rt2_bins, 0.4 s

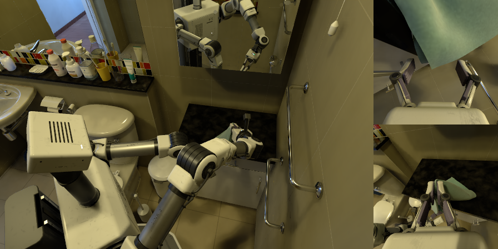R 709 88 1048, 30 86 -42, 89 -41 -20, 5. L 680 91 794, 99 -5 14, -14 -51 85, 85. Camera 210 -459 1866, 29 61 -73, 86 -50 -8

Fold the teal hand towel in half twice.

0 128 128 128 128 128 128 243 126 123 143 124 128 119 41
